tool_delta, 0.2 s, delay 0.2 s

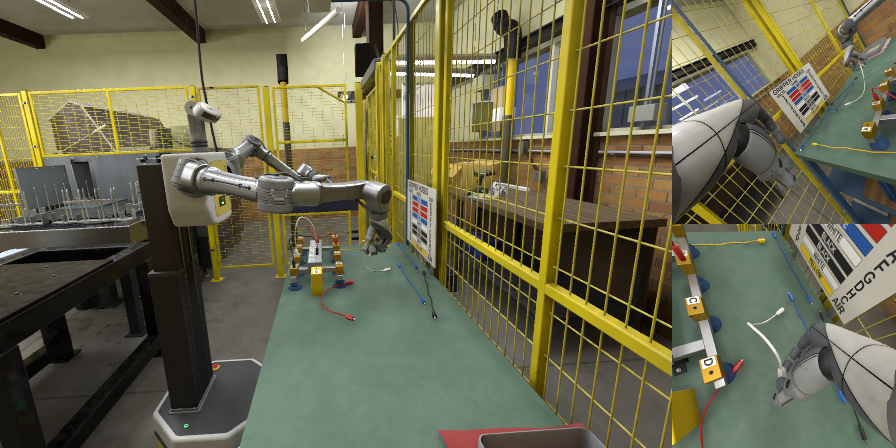R 103 382 1164, -43 89 -14, 65 42 63, 2, tips 17 37 122, 19 61 124, 7 49 67, -11 46 61. L -47 258 1895, 38 88 -30, -70 48 53, 13, tips 16 -30 122, 18 -71 123, 7 -47 81, -10 -44 71. Base. Camera 1369, -1 22 98, 100 4 0

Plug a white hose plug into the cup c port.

R572513492495515468498t501512496i502487493m500500500r500499500 L500500500500500500499t501500500i500500500m500500500r500500500
